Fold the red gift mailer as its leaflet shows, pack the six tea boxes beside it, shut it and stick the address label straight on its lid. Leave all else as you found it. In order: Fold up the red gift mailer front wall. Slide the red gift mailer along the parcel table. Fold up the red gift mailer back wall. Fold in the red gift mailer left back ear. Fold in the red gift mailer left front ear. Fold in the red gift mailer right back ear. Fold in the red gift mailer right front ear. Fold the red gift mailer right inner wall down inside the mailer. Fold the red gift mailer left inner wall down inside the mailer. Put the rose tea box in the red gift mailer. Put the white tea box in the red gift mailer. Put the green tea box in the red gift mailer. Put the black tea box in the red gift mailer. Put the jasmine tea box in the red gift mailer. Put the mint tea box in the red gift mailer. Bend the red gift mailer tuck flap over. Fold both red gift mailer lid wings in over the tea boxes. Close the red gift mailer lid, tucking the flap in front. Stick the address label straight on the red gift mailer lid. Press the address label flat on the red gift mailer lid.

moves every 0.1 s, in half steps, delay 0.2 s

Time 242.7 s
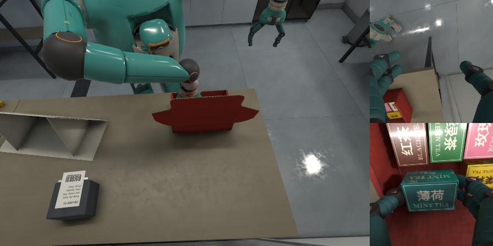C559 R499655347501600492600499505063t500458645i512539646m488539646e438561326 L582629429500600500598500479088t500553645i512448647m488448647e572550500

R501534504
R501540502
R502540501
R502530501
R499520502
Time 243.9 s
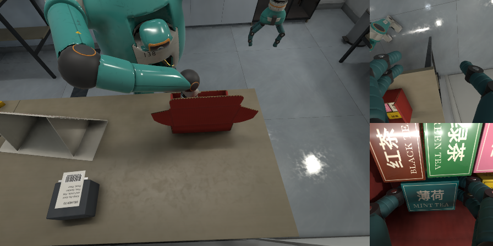C559 R500666348501600492600500505064t500458645i512539646m488539646e441569327 L582629429500600500598500480088t500553645i512448647m488448647e572550500

Rt500497500i500504500m500504500
R500500500i500504500m500504500
Rt500497500
hold
Rt500498500
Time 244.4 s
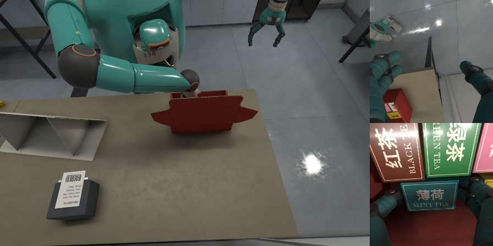C559 R500666348501600492600499505072t500454645i512543646m488543647e441569327 L582629429500600500598500480088t500553645i512448647m488448647e572550500

Rt500498499
R500484500
R499456502
R498428506t500498500i500502500m500502500
R498410514499500502500t500501501
R498424514
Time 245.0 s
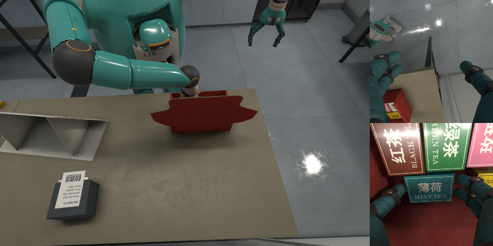C559 R499660348501600492600499505076t500452645i512544646m488544647e440566326 L582629428500600500598500480088t500553645i512448647m488448647e572550500

R500464508
hold
hold
hold
R499474520t500501500i500499500m500499500
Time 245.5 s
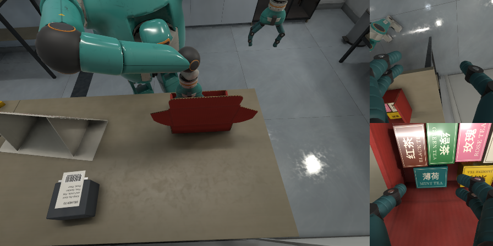C559 R499647350500600491600500505076t500453646i512546646m488546647e438557327 L582630429500600500598500480088t500553645i512448647m488448647e572550500

R497448541t500506500i500495500m500496500e503460511
R497438549t500503500i500496500
R497444549t500504500i500495500m500495500
R498466531t500504500i500496500m500495500
Rt500507499i500495500m500495500
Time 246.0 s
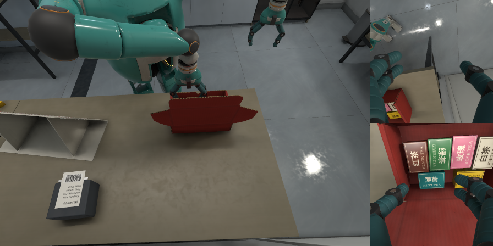C559 R499637359500600491600500505069t500456646i512542646m488542646e438550329 L582629429500600500598500479088t500553645i512448647m488448647e572550500

Rt500502500i500498500m500498500
Rt500506500i500495500m500495500
Rt500499500i500500501m500499500
Rt500499500i500501500m500501500 B499502498
Rt500498500i500502500m500502500 B497506494
B494511489
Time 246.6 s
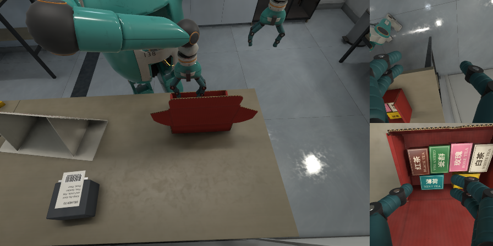C559 R498634361500600491600500505057t500463645i512537647m488536647e439548330 L582629429500600500598500480088t500553645i512448647m488448647e572550500

R501498502 B492515484
B490519480
B488523477
B487526474
B486529470
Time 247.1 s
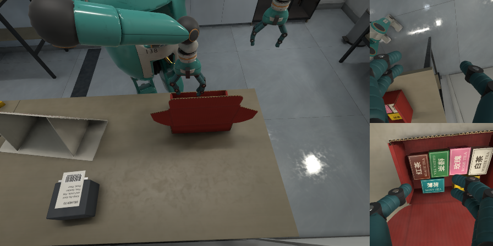C559 R498634365500600491600500500060t500461645i512538647m488538647e438548337 L585629429500600500597500475088t500553645i512448647m488448647e578550500

B484531467
B483534465
B482536464
B481537462
B481538461
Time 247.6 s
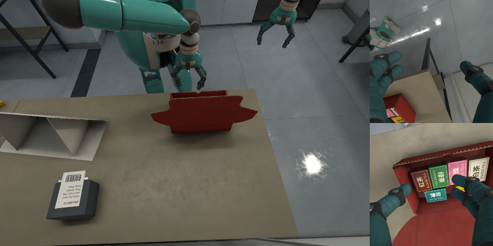C559 R499634375499600491599500489060t500461645i512538647m488538647e436548355 L593629428500600500593500464088t500553645i512448647m488448647e595550500

B481538461
B481538461
B482537461
B482536463
B483535465
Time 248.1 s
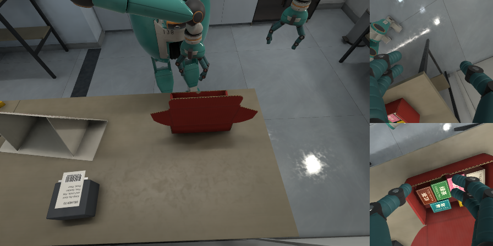C559 R503634388498600492597500474060t500461645i512538647m488538647e437548377 L603629427500600500587500450088t500553645i512448647m488448647e615550498

B484532467
B485529469
B486526473
B488523476
B490519480
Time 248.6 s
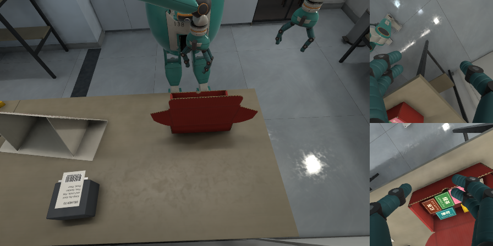C559 R507634399496600492592500461060t500461645i512538647m488538647e440548397 L611629424500600500579500439088t500553645i512448647m488448647e633550493

B492515484
B494511489
B497507493
hold
hold
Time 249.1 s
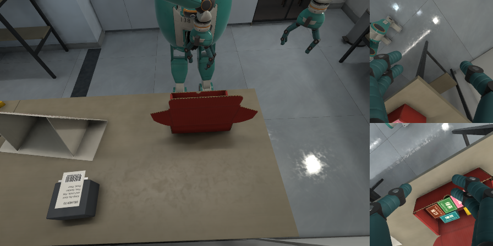C559 R510634404496600492589500455060t500461645i512538647m488538647e443548407 L616629423500600500575500434088t500553645i512448647m488448647e642550489

hold
hold
hold
hold
hold
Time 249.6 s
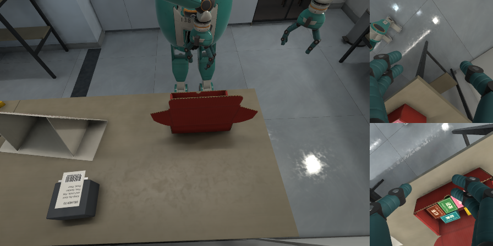C559 R510634405496600492589500455060t500461645i512538647m488538647e443548408 L616629422500600500575500434088t500553645i512448647m488448647e643550489

hold
hold
R500502506502500499500
R502506515507502496500
R503510526514506495500e494504498
R503512534519508493500
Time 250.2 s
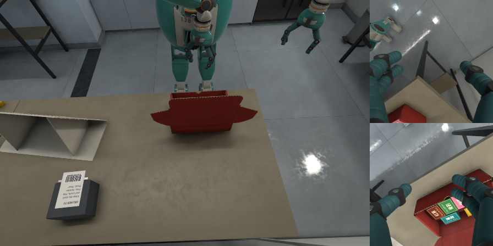C559 R510634406497600494589500454060t500461645i512538647m488538647e443548408 L616629422500600500575500434088t500553645i512448647m488448647e643550489

R506512545523508490500e488508499
R508512554530512487500e486508498
R512508561535516487500e484512498
R515504566538520483500e480518499
R519498567540524482500e475518500
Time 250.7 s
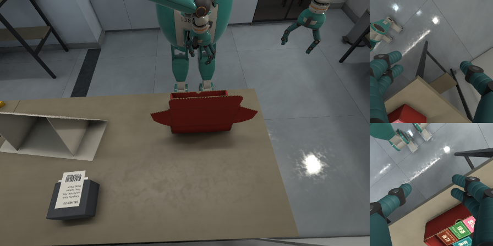C559 R512637416504599512585503448060t500461645i512538647m488538647e440550407 L616629422500600500575500434088t500553645i512448647m488448647e643550489

R524494571545528481500e474524497
R529486568548532482500e474526497
R534476559549538480500e469526500
R540468544549546480500e466526503
R552458522549554478500e466530503
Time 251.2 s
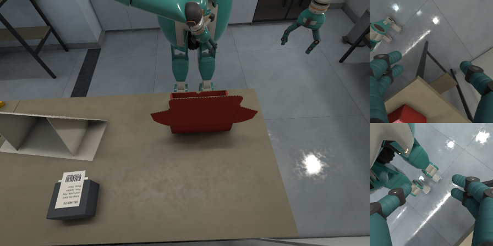C559 R519636436527585546572514432060t500461645i512538647m488538647e435555407 L616630422500600500575500434088t500553645i512448647m488448647e643550489

R570442486547562473500e466528503
R584424434539572469500e465526505
R591402379528582464500
R582382336519586460500e469518506
R557370310517588459500
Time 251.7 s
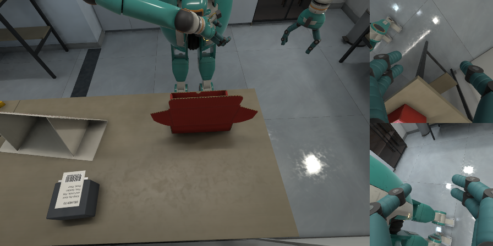C559 R539618432576548543528536411060t500461645i512538647m488538647e426562408 L616629422500600500575500433088t500553645i512448647m488448647e643550489

R528364298519588460500
R498372307525586461500e486508505
R477392324534582466500e493506502
R463418345544578468500
R454444370550572470500e509504496
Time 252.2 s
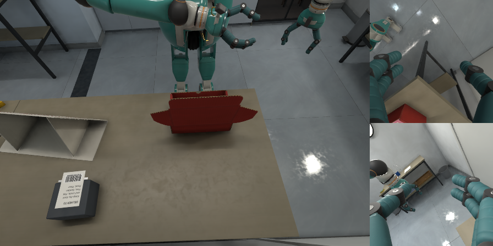C559 R549583380596514475472556422060t500461645i512538647m488538647e420564409 L616629422500600500575500433088t500553645i512448647m488448647e643550489

R449464391551568472500e512504495
R442484410554564475500
R440498430554560477500e516500496
R440508446551556481500
R440520463550552483500e516500496
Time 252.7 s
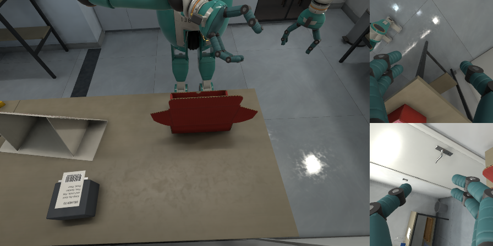C559 R534573347567518428458589484060t500461645i512538647m488538647e422563408 L616629422500600500575500434088t500553645i512448647m488448647e643550489

R444524479547548486500
R448528492544544489500e514498495
R453526504541540493500
R458526509538534496500
R463520515532530496500e509498496
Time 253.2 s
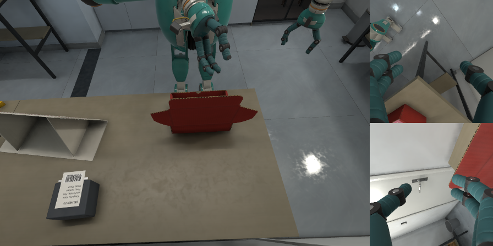C559 R519579340537544418474590537060t500461645i512538647m488538647e425563408 L616629422500600500575500434088t500553645i512448647m488448647e643550489

R468520518530526498500
R474520520527522499500
R480510520521518499500
R483510516516512500500
R487506511512508501500e504504499
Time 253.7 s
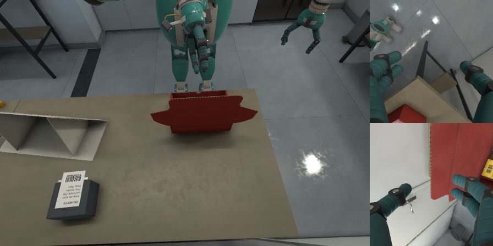C559 R508586345517568429493573568060t500461645i512538647m488538647e428562407 L616629422500600500575500434088t500553645i512448647m488448647e643549489

R492504506506506500500
hold
hold
R500500500501500502500
hold
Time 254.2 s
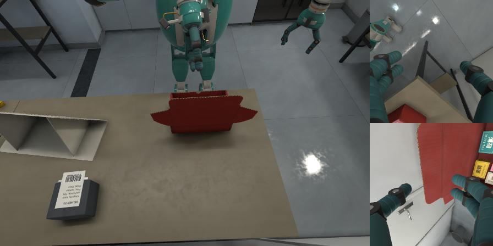C559 R505587347513574434497567574060t500461645i512538647m488538647e428562407 L616629422500600500575500433088t500553645i512448647m488448647e643550489

Rt500501500i500499500m500499500
R505508483508502502500
R509516459517504505500i500498500
R513522445523504508500t500503500i500498500m500498500
R513522443523504508500t500501500
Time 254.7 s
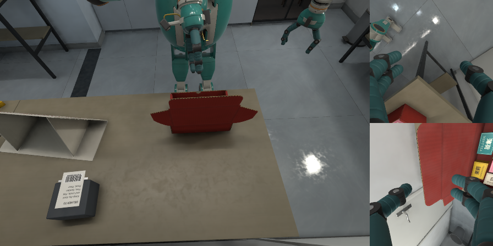C559 R506588345511577437497563577059t500462645i512538647m488538647e430562406 L616629422500600500575500434088t500553645i512448647m488448647e643550489

R513522445521504508500t500503500i500498500m500497500
R512520447521506508500t500499500i500499500m500499500
R510526463517504507500t500501500
R505532489t500499500
R498536506t500501500i500499500
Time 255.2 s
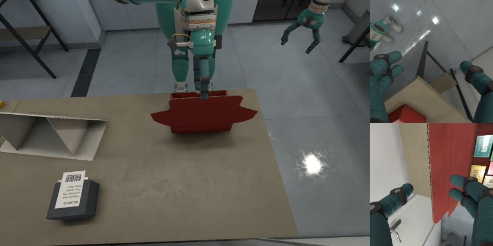C559 R509594332503589454496547588055t500464646i512536647m488535647e451561405 L616629422500600500575500434088t500553645i512448647m488448647e643550489

R495538511
R497528518t500508500i500492500m500492500
R500510531496500499500t500512500i500488500m500488500
R500498539494500498500t500505500i500495500m500495500
R498500537494500498500t500505500i500494500m500495500
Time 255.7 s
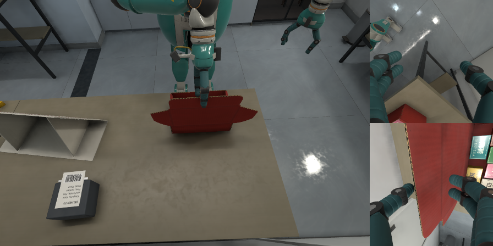C559 R509603333502590456496544590048t500467646i512532647m488532647e451565404 L616629422500600500575500434088t500553645i512448647m488448647e643550489

R498504529487500501500t500505500i500494500m500495500
R499506518477502500500t500501500
R500508515471500498500t500499500i500494500m500495500
R499508512473500499500i500494500m500495500
R499506510473500499500i500494500m500495500
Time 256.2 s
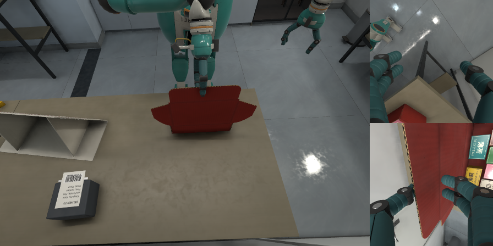C559 R509604341502582443497557582032t500474646i512522647m488523647e441567404 L616629422500600500575500434088t500553645i512448647m488448647e643550489

R499506510473500499500i500494500m500495500
R499506510475500500500i500494500m500495500
R499506510475500500500i500494500m500495500
R500510508473500499500i500494500m500495500
R500512506471500498500i500494500m500495500
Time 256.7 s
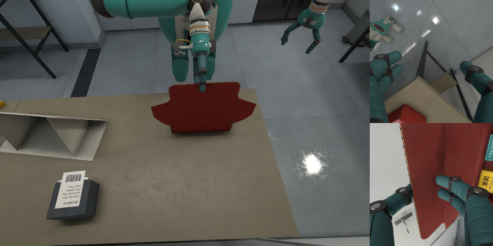C559 R509605343503565424497576565026t500472646i512514647m488516647e435571405 L616629422500600500575500433088t500553645i512448647m488448647e643550489

R500514506469500498500i500494500m500495500
R500516506467500499500i500500499m500495500
R499518504471500498500t500502499m500494499
R499520502482500499500t500502499m500494499
R499522502487500501500t500512497i500492498m500495498
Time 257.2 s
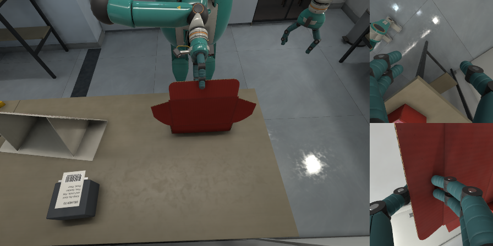C559 R509607345503544410498590544024t500468646i512508647m488510647e433576405 L616629422500600500575500433088t500553645i512448647m488448647e643550489

R500524500489500501500t500524493i500485494m500491495
R500528500492500500500t500533489i500481491m500486493
R501532498492500500500t500529491i500486493m500486493
R500526494491500502500t500518494i500489495m500489495
R499524496491500502500t500515495i500489496m500489495
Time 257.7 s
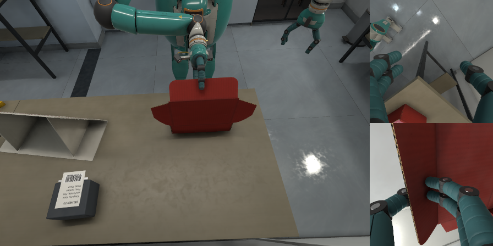C559 R509610346504531405499595531005t500477643i512500643m488500643e433582406 L616629422500600500575500433088t500553645i512448647m488448647e643550489

R501522498494502500500e506510502
Rt500517494m500492496
Rt500519493m500493497
R499510498i500492497
Rm500492496
